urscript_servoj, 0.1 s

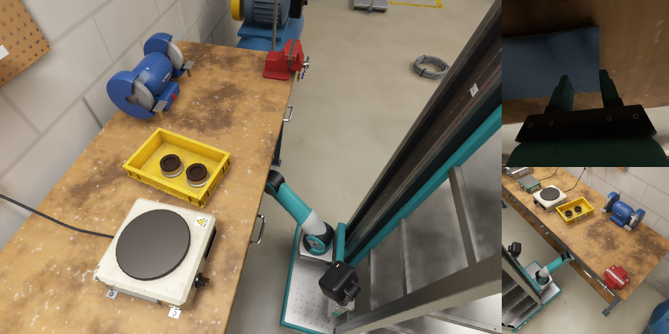R joints 21 48 66 1 66 -18, 773 -307 351, -1 0 -100, -5 -100 0, 44. Torso joints 30. Camera 416 463 1644, 16 -58 -80, -97 -25 -1
servoj([0.3616, 0.8436, 1.1572, 0.0100, 1.1477, -0.3204])
rq_move(136)
set_torso([0.030])

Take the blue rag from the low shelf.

servoj([0.3620, 0.8492, 1.1636, 0.0059, 1.1337, -0.3175])
